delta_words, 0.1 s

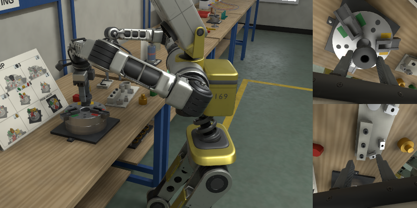R -190 605 1568, 4 97 -22, 99 0 16, 48. L -273 574 1288, 2 99 12, 8 -12 99, 52. Base. Camera 725, 1 43 90, 100 -2 0

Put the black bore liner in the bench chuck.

R right 15 down 18 away 48 tipaway 7 tipleft 1 L left 5 down 16 away 5 tipnear 6 cw 1 tipleft 1 close 10 B500500500
